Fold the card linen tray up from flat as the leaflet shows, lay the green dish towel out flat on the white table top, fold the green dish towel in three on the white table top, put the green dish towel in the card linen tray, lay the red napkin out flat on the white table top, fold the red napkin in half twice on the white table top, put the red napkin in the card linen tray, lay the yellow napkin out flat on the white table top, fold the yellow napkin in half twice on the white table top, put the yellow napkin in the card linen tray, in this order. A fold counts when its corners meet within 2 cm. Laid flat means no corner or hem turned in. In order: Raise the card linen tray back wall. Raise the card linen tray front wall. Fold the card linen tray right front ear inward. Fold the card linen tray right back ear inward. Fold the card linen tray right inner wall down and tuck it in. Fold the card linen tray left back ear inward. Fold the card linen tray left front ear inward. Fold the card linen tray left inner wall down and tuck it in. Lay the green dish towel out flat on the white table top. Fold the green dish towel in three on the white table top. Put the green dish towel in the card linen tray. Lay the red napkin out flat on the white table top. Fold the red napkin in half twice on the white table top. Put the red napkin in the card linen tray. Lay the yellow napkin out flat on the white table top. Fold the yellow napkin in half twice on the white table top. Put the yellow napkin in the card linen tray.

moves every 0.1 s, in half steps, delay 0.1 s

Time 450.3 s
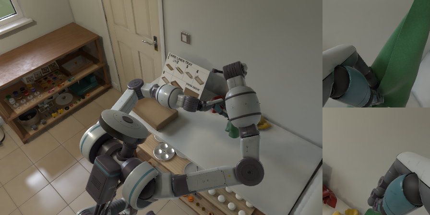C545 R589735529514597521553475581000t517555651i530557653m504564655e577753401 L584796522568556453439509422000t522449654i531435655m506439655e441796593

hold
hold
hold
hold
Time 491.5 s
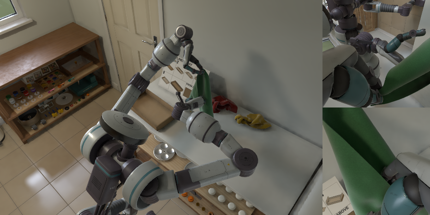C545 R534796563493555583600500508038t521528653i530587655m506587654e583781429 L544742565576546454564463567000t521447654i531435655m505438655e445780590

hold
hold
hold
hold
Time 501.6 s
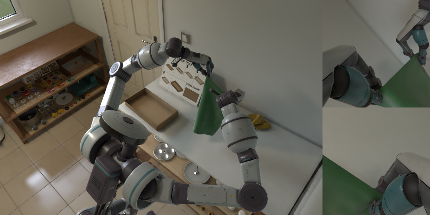C545 R583766518499594534579480558000t520547654i531561654m506560654e578766378 L551740556538592506409537520000t521447654i531434656m505439655e417760595

R520474483491494493500 L508508487493470507500
R520476485491494493500 L510506488495472509500
R518478485491494493500e504504512 L510506488497472509500e515462481
R518478485493494495500e506506511 L510508488497474507500e515462481
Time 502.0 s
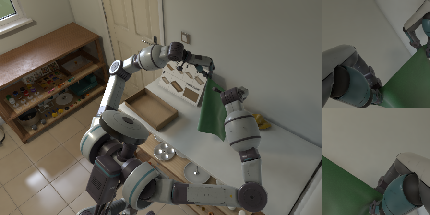C545 R588761514502596528575480563000t520547654i531561654m506560654e577765378 L553742554533594508406533498000t522447654i531434656m505439655e419755593

R516478487493494495500 L510506488497474507500
R514476488493494493500 L508508489495474507500
R512480488491494495500 L509506491495476507500
R513482490493496495500 L509506491497476507500
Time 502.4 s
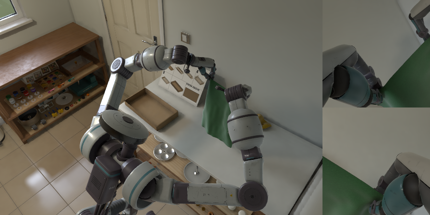C545 R591756511505597523571481567000t520547654i531561654m506560654e578765380 L555744551526596510406528479000t522447654i531434656m505439655e423748590

R513482494493496495500 L509506491497476507500
R513482492493496495500 L508506489495478505500
R511480492493494495500 L509506491495478505500
R511480492493494495500 L509506491495478505500
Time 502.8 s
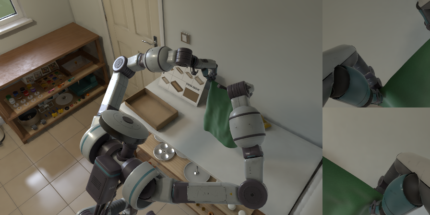C545 R594753509507598518568482571000t520547654i531561654m506560654e578763381 L556745549520597511410523463000t522447654i531434656m505439655e428743586

R511482494493496495500e502498512 L510506488497480505500
R511484492495496495500e504502514 L509506491497480505500e528492482
R511486494495496497500e504504514 L507506491497482505500e534506487
R508490497495498497500e503502510 L505504493496488503500e527510494
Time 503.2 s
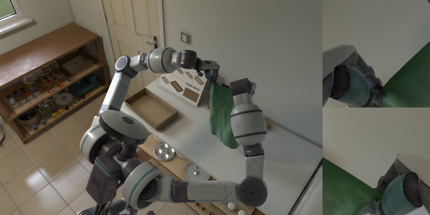C545 R596749507510598514565483574000t520547654i531561654m506560654e578762383 L558747548516598510416519449000t522447654i531434656m505439655e433741582

hold
hold
hold
hold
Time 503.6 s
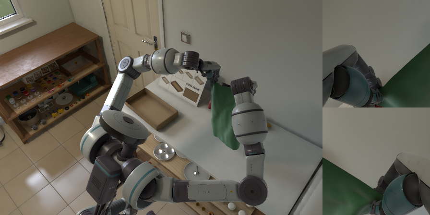C545 R597748507511599512564483575000t520547654i531561654m506560654e578762385 L558747547514599509419517444000t522447654i531434656m505439655e437742581

hold
hold
hold
hold
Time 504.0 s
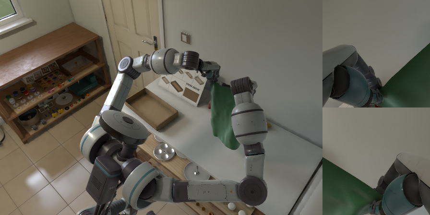C545 R597748507511599512564483575000t520547654i531561654m506560654e578762385 L558747547514599509419517444000t522447654i531434656m505439655e436742581

hold
hold
hold
hold
